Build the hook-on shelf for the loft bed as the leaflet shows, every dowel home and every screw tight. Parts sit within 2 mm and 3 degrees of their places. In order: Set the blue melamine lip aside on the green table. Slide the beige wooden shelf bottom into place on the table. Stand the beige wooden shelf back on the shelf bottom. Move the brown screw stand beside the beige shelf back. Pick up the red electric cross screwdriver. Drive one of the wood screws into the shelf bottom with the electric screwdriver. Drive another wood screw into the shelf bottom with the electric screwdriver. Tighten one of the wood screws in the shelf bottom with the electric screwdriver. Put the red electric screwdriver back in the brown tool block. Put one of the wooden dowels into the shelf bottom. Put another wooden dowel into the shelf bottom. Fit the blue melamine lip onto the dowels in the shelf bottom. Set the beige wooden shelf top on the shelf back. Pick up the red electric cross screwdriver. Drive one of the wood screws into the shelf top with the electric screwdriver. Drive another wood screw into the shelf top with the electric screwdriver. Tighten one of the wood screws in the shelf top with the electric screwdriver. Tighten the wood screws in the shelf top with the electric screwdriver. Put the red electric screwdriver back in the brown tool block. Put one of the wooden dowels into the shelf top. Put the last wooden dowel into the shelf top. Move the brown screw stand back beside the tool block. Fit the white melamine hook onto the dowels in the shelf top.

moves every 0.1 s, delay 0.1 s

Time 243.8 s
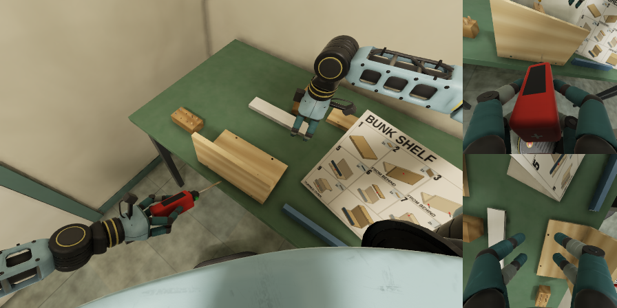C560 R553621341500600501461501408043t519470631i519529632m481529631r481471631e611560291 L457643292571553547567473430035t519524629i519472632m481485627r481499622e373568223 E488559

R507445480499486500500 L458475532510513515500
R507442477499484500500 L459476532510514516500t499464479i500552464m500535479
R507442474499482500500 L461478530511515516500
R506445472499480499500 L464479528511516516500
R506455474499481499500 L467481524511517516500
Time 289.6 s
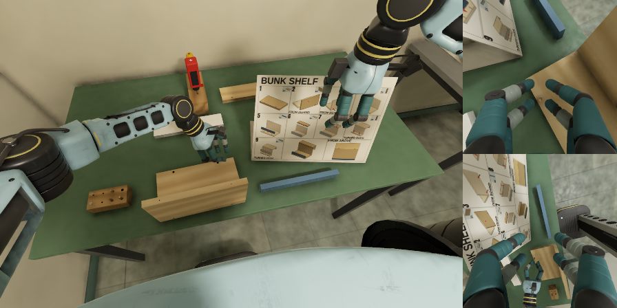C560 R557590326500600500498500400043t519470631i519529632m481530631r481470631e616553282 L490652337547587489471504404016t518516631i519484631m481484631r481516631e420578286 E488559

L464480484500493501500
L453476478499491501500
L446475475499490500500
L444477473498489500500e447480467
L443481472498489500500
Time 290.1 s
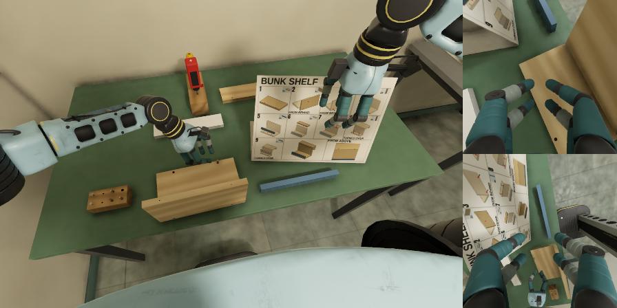C560 R557590326500600500498500400043t519470631i519529632m481530631r481470631e616553282 L476645332547588494480504402016t518516631i519484631m481484631r481516631e403572280 E488559

L441485472498489501500
L440490472498489501500
L439493473498488500500
L439499472498488500500
L439504471498488500500
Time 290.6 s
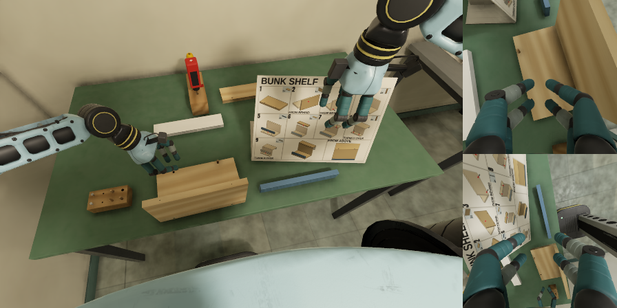C560 R557590326500600500498500400043t519470631i519529632m481530631r481470631e616553282 L450639320547588502499502400016t518516631i519484631m481484631r481516631e381565257 E488559

L441509471498488500500e479494453
L442514472499489500500
L444518473499489500500
L447522474499490500500
L458526479499491500500
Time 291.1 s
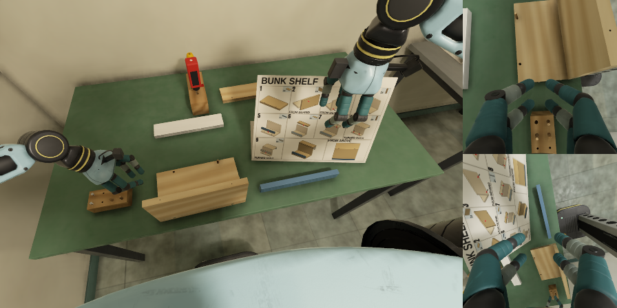C559 R557590327500600500498500400043t519470631i519529632m481530631r481470631e617553282 L427643310547588508514501401016t518516631i519484631m481484631r481516631e375563241 E488559

L472529486499494500500
L486526493
L495521497
L499513498
hold
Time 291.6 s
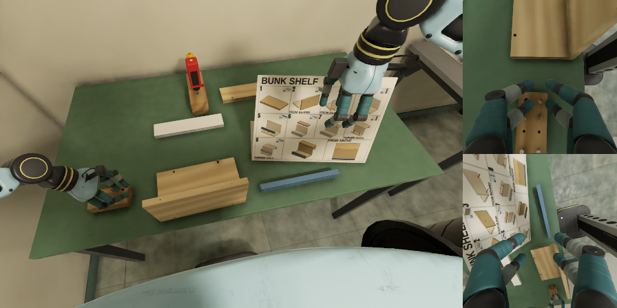C559 R557590327500600500498500400043t519470631i519529632m481530631r481470631e617553283 L416654305546588510522500403016t518516631i519484631m481484631r481516631e374566236 E488559

hold
hold
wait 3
L501499500
L502499500
hold
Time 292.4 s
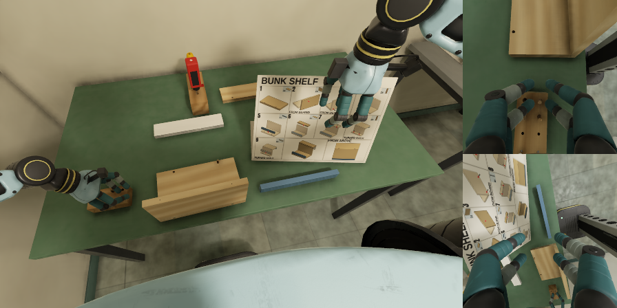C559 R557590327500600500498500400043t519470631i519529632m481530631r481470631e617553283 L416655305546588510522500403016t518516631i519484631m481484631r481516631e374566236 E488559

hold
hold
L501501499
L501502500
L501504499
L500505499
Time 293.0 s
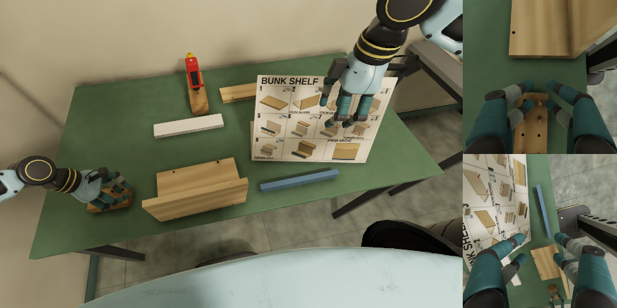C559 R557590327500600500498500400043t519470631i519529632m481530631r481470631e617553283 L416656305546588510522500403016t518516631i519484631m481484631r481516631e374566237 E488559

L500505499
L500505499
L500504499
L501503499
L501502499
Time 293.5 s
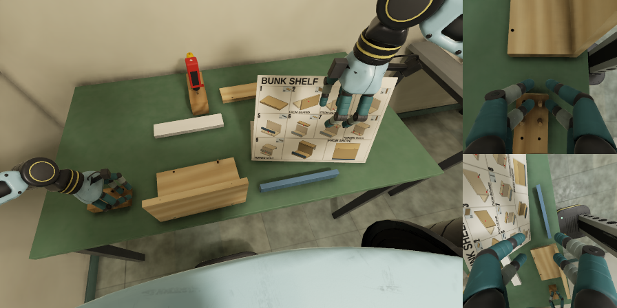C559 R557590327500600500498500400043t519470631i519529632m481530631r481470631e617553283 L416658305546588510522500403016t518516631i519484631m481484631r481516631e374567238 E488559

hold
hold
hold
L499499499
L499499498
hold
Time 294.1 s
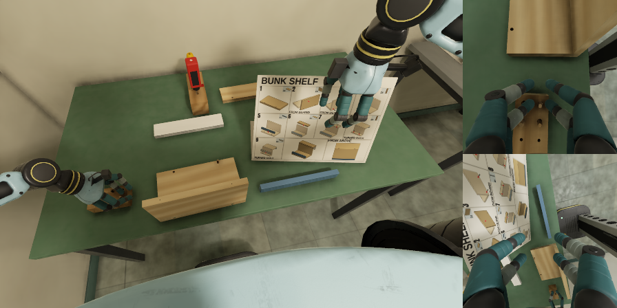C559 R557590327500600500498500400043t519470631i519529632m481530631r481470631e617553283 L416658305546588510522500403016t518516631i519484631m481484631r481516631e374567238 E488559

L500499498
hold
hold
L500499499
L499499498
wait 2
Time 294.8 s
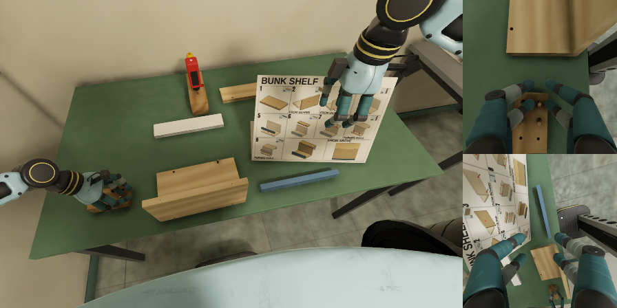C559 R557590327500600500498500400043t519470631i519529632m481530631r481470631e617553283 L416658305546588510522500403016t518516631i519484631m481484631r481516631e374567237 E488559

L500499499
hold
hold
hold
L501499500
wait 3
L501501499
hold
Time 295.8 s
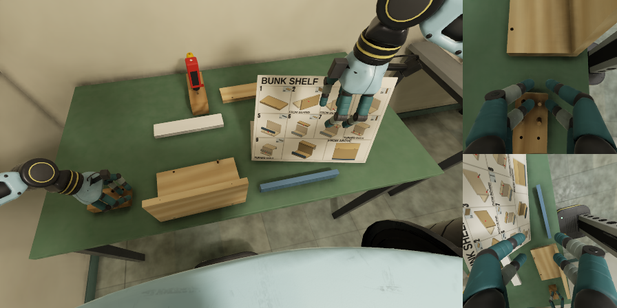C559 R557590327500600500498500400043t519470631i519529632m481530631r481470631e617553283 L416658305546588510522500403016t518516631i519484631m481484631r481516631e374567237 E488559

hold
L500500500
hold
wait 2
Lt500496500i500504500m500505500r500495500
hold
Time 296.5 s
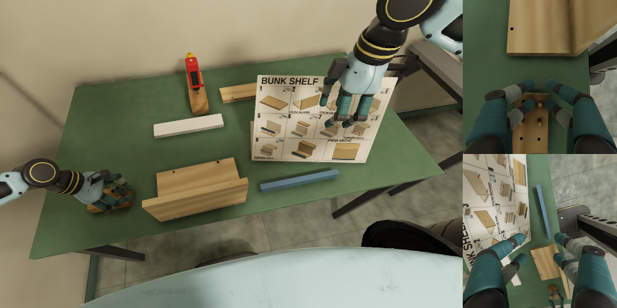C559 R557590327500600500498500400043t519470631i519529632m481530631r481470631e617553283 L416658305546588510522500403015t518516631i519484631m481484631r481516631e374567237 E488559

Lt500496500i500504500r500495500
Lt500496500i500504500m500505500r500495500
Lt500496500i500504500m500505500r500495500
Lt500496500i500504500m500502500r500497500
Lt500495500i500504500m500499499r500500499
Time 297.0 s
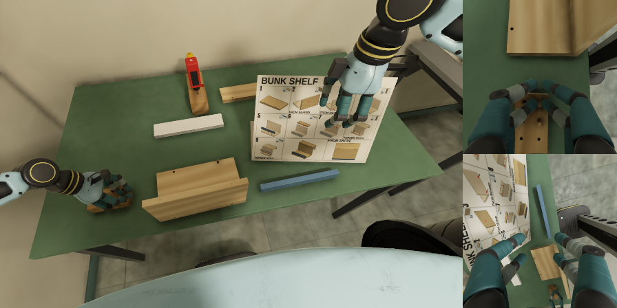C559 R557590327500600500498500400043t519470631i519529632m481530631r481470631e617553283 L416658305546588510522500403004t518510631i519490631m481489631r481511631e374567237 E488559

Lt500496500i500504500m500499499r500500499
Lt500500499i500501500m500504499r500496499
Lt500500499i500502499m500506499r500494499
Lt500499499i500503498
hold
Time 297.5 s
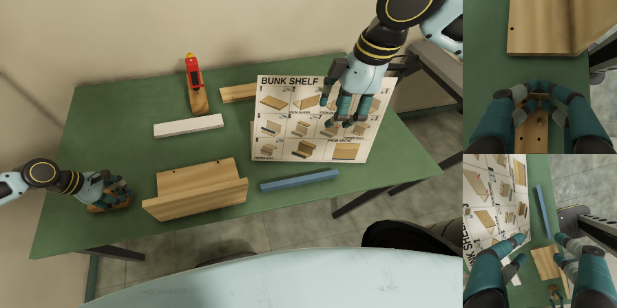C559 R557590327500600500498500400043t519470631i519529632m481530631r481470631e617553283 L416658305546588510522500403000t518507631i519493631m481489631r481510631e374567237 E488559

Li500502499m500505498r500495498
hold
hold
L501497499
L501494499
L501487499
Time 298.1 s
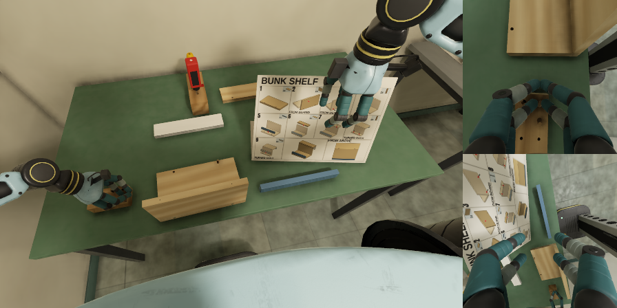C559 R557590327500600500498500400043t519470631i519529632m481530631r481470631e617553283 L416658305546588510522500403000t518507631i519493630m481489631r481510632e374567237 E488559

L500481499
L500479499
L500480499
L500487499
hold
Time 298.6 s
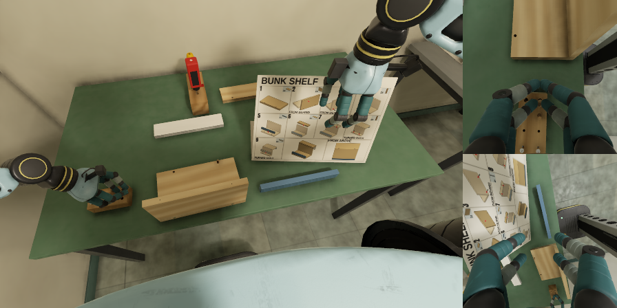C559 R557590327500600500498500400043t519470631i519529632m481530631r481470631e617553283 L416651305546588511523500403000t518507631i519493630m481489631r481510632e374565235 E488559

hold
hold
R501512498500499500500 L507492504
R502527497500497500500 L515484510501500500500e501495510
R503547494500495500500 L527476518
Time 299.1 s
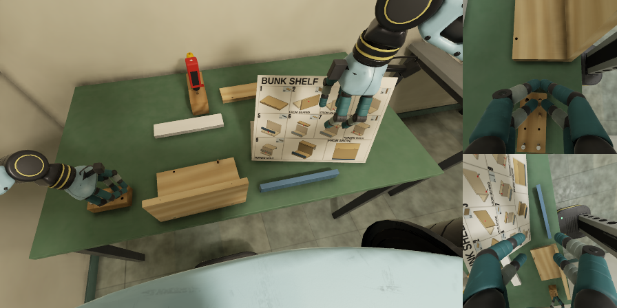C559 R557592327500600500498500400043t519470631i519529632m481530631r481470631e617553282 L417649306546588511522500403000t518507631i519493630m481489631r481510632e374564234 E488559

R503561493500493500500 L536474524502500500500
R504569492500492500500 L543477530
R503572491500492500500 L547485533502500500500
R504572491501492500500 L549497534502500500500
R503572491501492501500 L550509532503500500500e520508547
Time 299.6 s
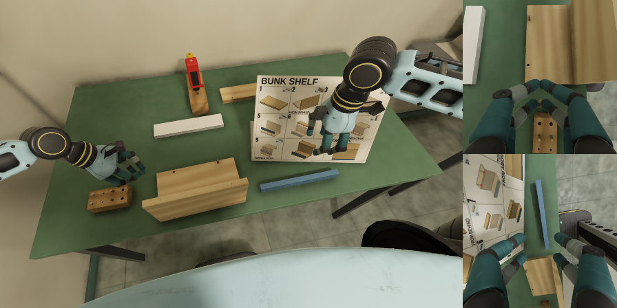C559 R558621324501600499509499400043t519470631i519530632m481530631r481470631e618558279 L435641318546588512522502403000t518507631i519493630m481489631r481510632e377564248 E488559

R503572491501492501500 L548521530
R503570491501492500500 L544529527
R503561493501493500500 L533533522502500500500
R502548495501495500500 L522533515
R501529497501497500500 L511527508
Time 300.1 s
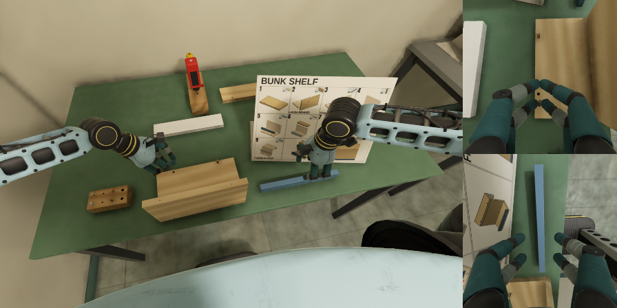C560 R559647321500600500519500402043t519470631i519530632m481530631r481470631e617563280 L451650329546588514522504403000t518507631i519493630m481490631r481510632e385569263 E488559

L504519503
R499503498 L500511500
hold
hold
hold
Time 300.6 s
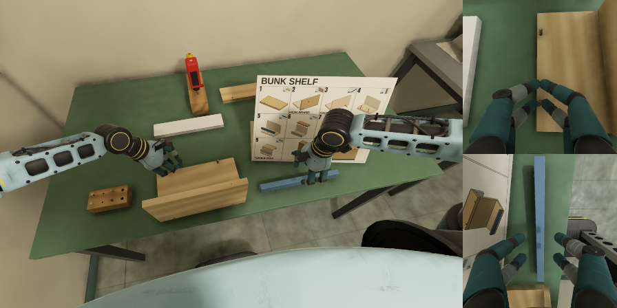C559 R559652321501600500521500402043t519470631i519530632m481530631r481470631e616565281 L453657331546588515522505403000t518507631i519493630m481490631r481510632e389573266 E488559

hold
hold
hold
R499499499 L499499498
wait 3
L499501499
L499503498
L499504498500499500500
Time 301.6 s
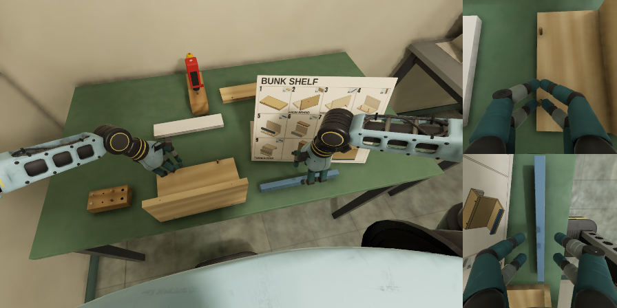C560 R559652321500600500521500402043t519470631i519530632m481530631r481470631e616565281 L452657330546588515522505403000t518507631i519493630m481490631r481510632e389573266 E488559

L499505498
L499505498
L499505498
L500505498
L500505499
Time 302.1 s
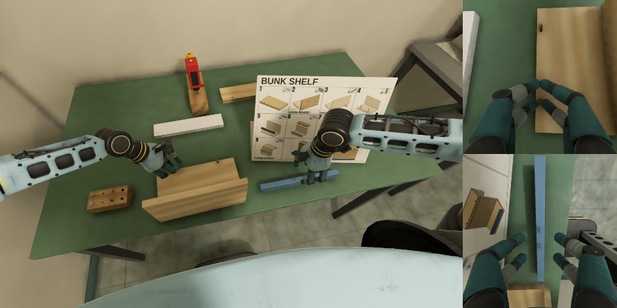C560 R559652321500600500521500402043t519470631i519530632m481530631r481470631e616565281 L452659330545588515523505403000t518507631i519493630m481490631r481510632e389574266 E488559

L500504499
L499503499
hold
hold
hold
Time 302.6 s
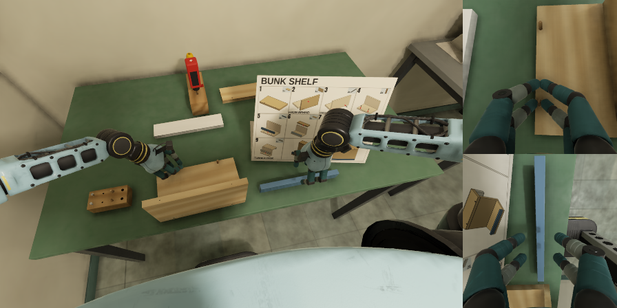C560 R559652321500600500521500402043t519470631i519530632m481530631r481470631e616565281 L452661330545588515523505403000t518507631i519493630m481489631r481509631e389575266 E488559

Lt500499500i500501500r500496499
Lt500503500i500497500m500501499r500500499
Lt500507500i500493500m500497499r500505499
Lt500508500i500492500m500496499r500506499
Lm500496500
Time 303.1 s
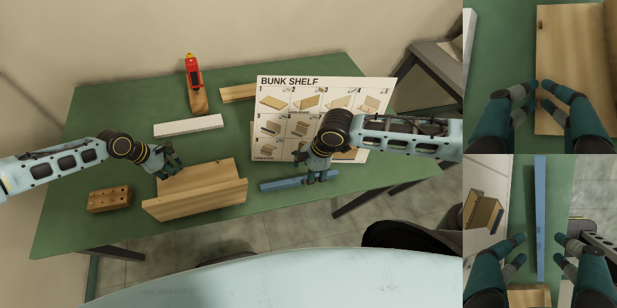C560 R559652321500600500521500402043t519470631i519530632m481530631r481470631e616565281 L452661330545588515523505403006t518511631i519489631m481487631r481512631e390575266 E488559

Lr500503500
L500497499
L500494499
L500490499
L499489499
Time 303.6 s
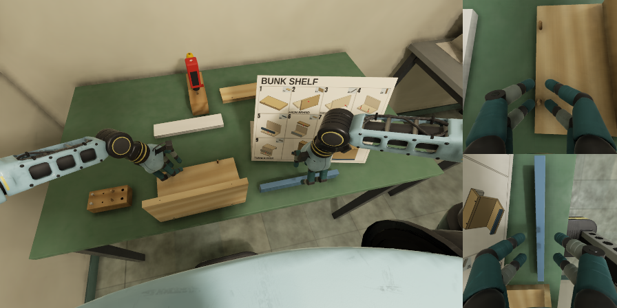C560 R559652321500600500521500402043t519470631i519530632m481530631r481470631e616565281 L452660330545588515523505403015t518515631i519484631m481484631r481516631e389575266 E488559

L499490499
hold
hold
hold
Lt500496500i500504500m500505500r500496500
hold
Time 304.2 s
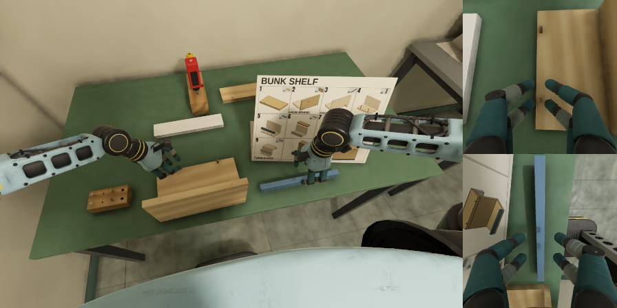C560 R559652321500600500521500402043t519470631i519530632m481530631r481470631e616565281 L452657330545588515523505403014t518515631i519484631m481484631r481516631e388574265 E488559

Lt500496500i500504500m500505500r500496500
Lt500496500i500504500m500505500r500496500
Lt500496500i500504500m500505500r500496500
Lt500496500i500504500m500505500r500496500
Lt500496500i500504500m500505500r500496500
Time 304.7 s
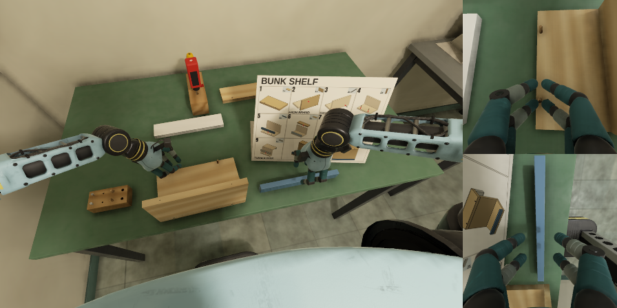C560 R559652321500600500521500402043t519470631i519530632m481530631r481470631e616565281 L452657330545588515523505403003t518509631i519490631m481491631r481510631e388574265 E488559

Lt500496500i500504500r500496500
L500501499t500497499i500505498m500506497r500495498e501498503
L500505499t500485492i500523487m500524486r500477487
L500507499t500474482i500538470m500539468r500462470
L500507498t500467473i500545454m500545452r500455454
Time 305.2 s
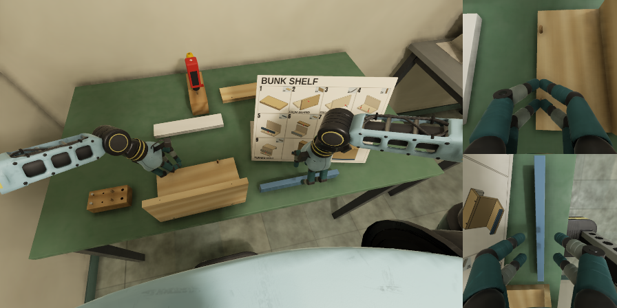C560 R559652321501600500521500402043t519470631i519530632m481530631r481470631e616565281 L452657330545588515523505403000t518505631i519494631m481495631r481507631e389573266 E488559

L501506498t500468474
L501507498m500544453
L501507498500500500500
L501508498
L501508498
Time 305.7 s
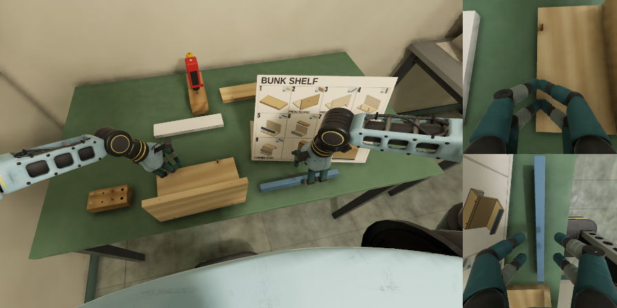C559 R559652321500600500521500402043t519470631i519530632m481530631r481470631e616565282 L452659331545588516523505403000t518503629i519494630m481497630r481506630e389574267 E488559

L501509498
L502509498m500544454
L502510498
L502511498
L502512498
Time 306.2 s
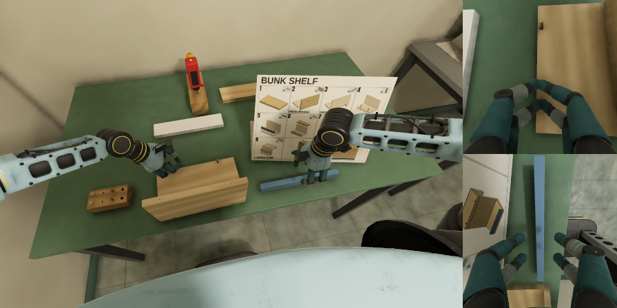C559 R559652321500600500521500402043t519470631i519530632m481530631r481470631e616565282 L452660331545588516523506403000t518503629i519494630m481497630r481506630e390574267 E488559

L502512498
L502512498
hold
R499500501
hold
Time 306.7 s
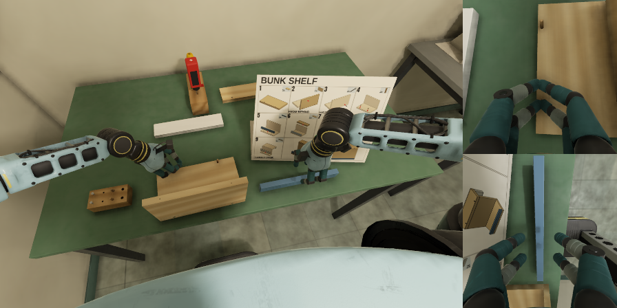C559 R559652322500600500521500402043t519470631i519530632m481530631r481470631e616566283 L451660332544588516523506403000t518503629i519494630m481497630r481506630e390575268 E488559

hold
L501510498
L501508498
L501506498
L501504497
L500502497
L500500497t500470476i500544455m500543455r500456455
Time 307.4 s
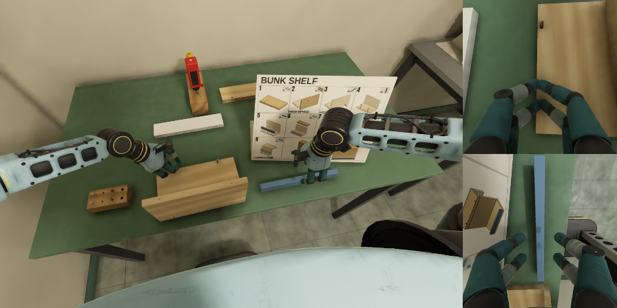C559 R559652322500600500521500402043t519470631i519530632m481530631r481470631e616565282 L451660331544588516523506403000t518503629i519494630m481497630r481506630e390574267 E488559

L500497498t500477484i500537469m500536469r500463469
L501492498t500495496i500515491m500513491r500485491
L501486499t500509501i500494500m500492500r500505500
L501481499t500509502i500492501m500490501r500507501
L500482500t500509502i500490501m500489501r500509501
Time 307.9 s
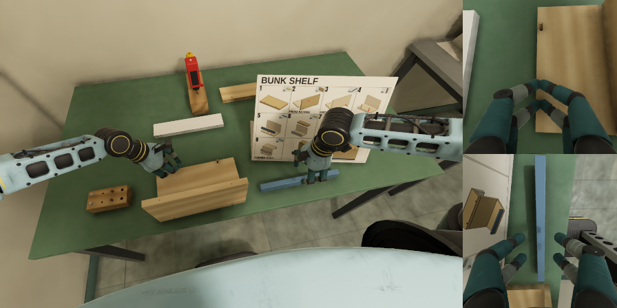C560 R559652321501600500521500402043t519470631i519530632m481530631r481470631e616565281 L452658330545588515523505403000t518507629i519494630m481495630r481507630e389573266 E488559

L500485499t500506501r500507501
hold
hold
L500499499
hold
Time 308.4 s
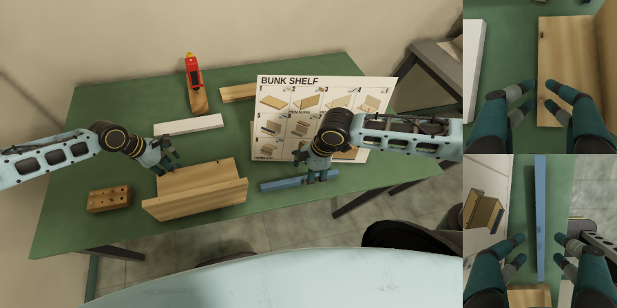C560 R559652321500600500521500402043t519470631i519530632m481530631r481470631e616565281 L452653330545588515523505403015t518516631i519484631m481484631r481516631e388571265 E488559

hold
R500505499 L499499498502504501500t500501500i500499500r500501500
R499511498e497501505 L498498498504508503500t500503500i500497500m500498500r500503500
R499518498 L497496497506514504500
R499522499500500501500 L497495497507518506500t500503500i500497500m500497500r500503500
R499523499 L496494497508521506500
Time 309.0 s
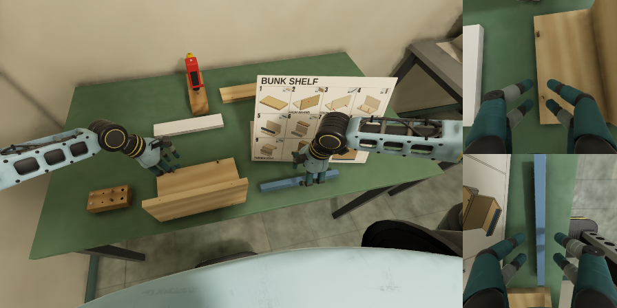C560 R559656321500600500521500402043t519470631i519530632m481530631r481470631e615566283 L451652330544589515513510401020t518519631i519482631m481482631r481518631e387571265 E488559

R499522499 L496494497509522507500t500503500i500497500m500497500r500503500e499493502
R500520498 L496494497509522507500
R500517498 L496494497509522507500t500503500i500497500m500497500r500503500
R500513499 L497494497509522506500
R499509500 L497494496509522506500t500503500i500496500m500496500r500504500
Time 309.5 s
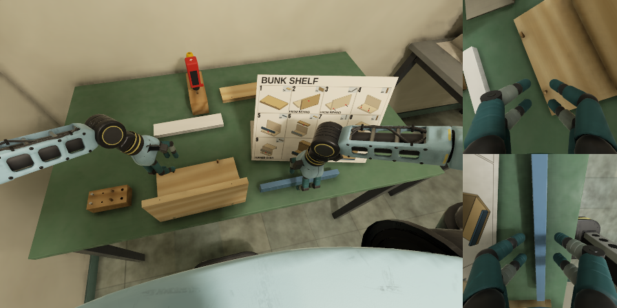C560 R559664321500600500521500402043t519470631i519530632m481530631r481470631e613569285 L450649329540591513480522405028t518522631i519478631m481478631r481522631e387568265 E488559

R499505500 L497494496509521506500i500497500
L496493496509521507500t500504500i500495500m500495500r500504500
L495493497508522507500i500497500m500497500r500503500
R500500499 L495493497508522507500t500505500i500495500m500495500r500505500
L494493496507522506500
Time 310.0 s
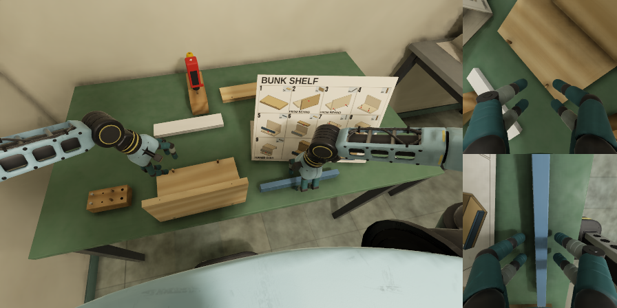C560 R558666321500600500521500402043t519470631i519530632m481530631r481470631e613570285 L448647328535593513449530419038t518527631i519473631m481473631r481526631e386566264 E488559

L494493495507522506500t500505500i500494500m500494500r500506500e498492499
L492493495507522506500t500504500i500495500m500495500r500505500
L492492495507523506500t500505500i500494500m500494500r500506500
L492493494507523506500t500506500i500494500m500494500r500506500
L492492494507523507500t500505500i500495500m500495500r500505500
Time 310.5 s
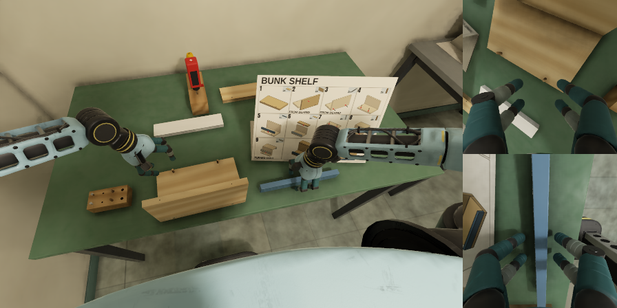C560 R558667321500600500521500402043t519470631i519530632m481530631r481470631e612571285 L445644327531594512424532444052t518534631i519466631m481466631r481534631e385564263 E488559

L491493494506523507500t500507500i500493500m500493500r500507500
L491493494506523507500
L490494494505523506500t500508500i500492500m500492500r500508500
L490494494506522506500t500505500
L490495494505523506500t500508500i500491500m500491500r500510500
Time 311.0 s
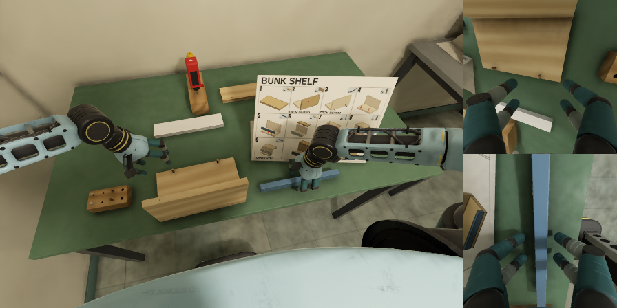C560 R558667321500600500521500402043t519470631i519530632m481530631r481470631e613571285 L441642325526596511407528476071t518544631i519457631m481457631r481543631e383562261 E488559

L490496494505523506500t500505500i500494500m500494500r500506500
L490497493505523506500t500510500i500489500m500489500r500510500e498495497
L489498493505523506500t500506500i500494500m500494500r500506500
L488499492504523506500t500510500i500489500m500489500r500511500
L488500492504523506500t500506500i500493500m500493500r500507500
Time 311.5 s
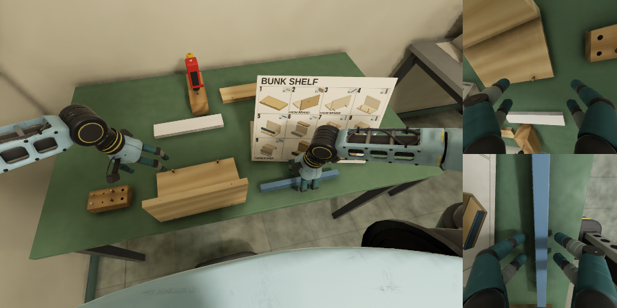C560 R558667321500600500521500402043t519470631i519530632m481530631r481470631e612571286 L437641322522597511403520510093t518555631i519446631m481446632r481554632e381561259 E488559

L487502492504523506500t500508500i500491500m500491500r500509500
L487503492504523506500t500505500i500494500m500494500r500506500
L486505492504523506500t500504500i500495500m500495500r500505500
L486507491503523506500
L486510491503524505500
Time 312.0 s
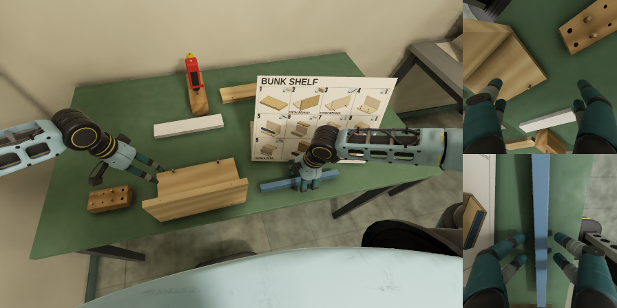C560 R558667321500600500521500402043t519470631i519530632m481530631r481470631e612571286 L431642320517598510410511543112t518565631i519435631m481435631r481565632e380560256 E488559

L485512490503524505500
L485514490503524505500e498500496
L485515490503523506500
L486514492502520505500
L489512494501516504500
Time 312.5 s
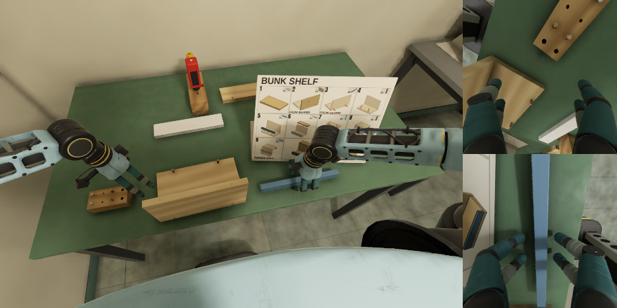C559 R558667321500600500521500402043t519470631i519530632m481530631r481470631e613571286 L425647316513599509430502571112t518566631i519434631m481434631r481566632e379560253 E488559

L493507496
hold
L499501499501501501500
hold
L500500499
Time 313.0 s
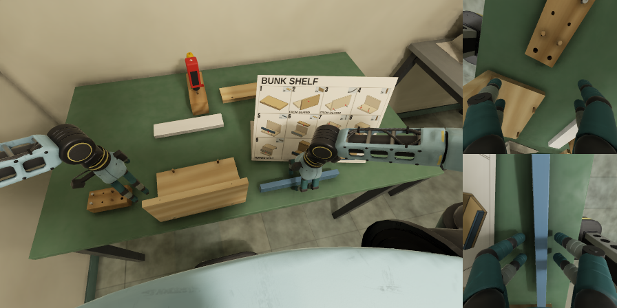C560 R558667321500600500521500402043t519470631i519530632m481530631r481470631e613571286 L423650315511599509438500579112t518566631i519434631m481434631r481566632e378561253 E488559

L500499499500500500500
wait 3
Rt500505500i500494500m500495500r500505500
hold
Rt500505500i500494500m500495500r500505500
Rt500505500i500494500m500494500r500505500
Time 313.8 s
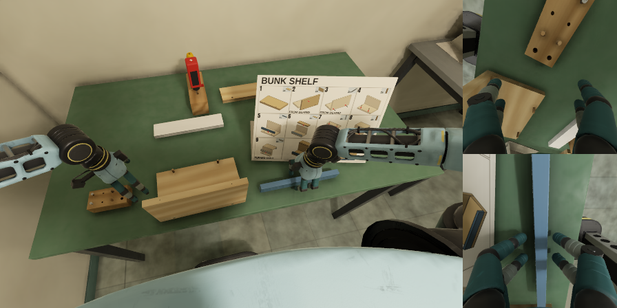C559 R558667321500600500521500402036t519474631i519526632m481527631r481473631e613571286 L423650315511599509438500579112t518566631i519434631m481434631r481566632e378561253 E488559

Rt500505500i500494500m500494500r500505500
Rt500505500i500494500m500494500r500505500
Rt500505500i500494500m500494500r500505500
Rt500505500i500494500m500494500r500505500
Rt500505500i500494500m500494500r500505500
